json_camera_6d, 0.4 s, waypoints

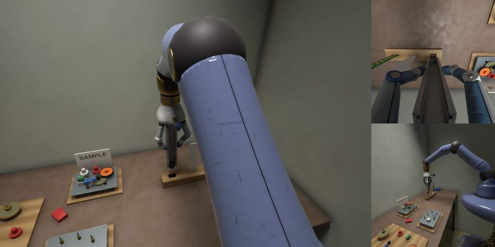R -48 65 691, -1 87 50, -98 -12 18, 26, tips 0 -25 146, 23 14 146, -10 6 144. Base. Camera 586, 2 -87 -50
{"arm": {"position": [-0.048, 0.065, 0.691], "rotation": [-0.219, 0.481, -0.849, -0.976, -0.121, 0.183], "gripper": 0.026, "thumb": [0.000, -0.025, 0.146], "index": [0.023, 0.014, 0.146], "middle": [-0.010, 0.006, 0.144]}, "base": [0.000, 0.000, 0.000]}

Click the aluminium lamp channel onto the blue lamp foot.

{"arm": {"position": [-0.046, -0.004, 0.652], "rotation": [-0.166, 0.441, -0.882, -0.986, -0.068, 0.151], "gripper": 0.012, "thumb": [0.000, 0.000, 0.134], "index": [-0.006, -0.007, 0.127], "middle": [0.012, -0.007, 0.128]}, "base": [0.000, 0.000, 0.000]}
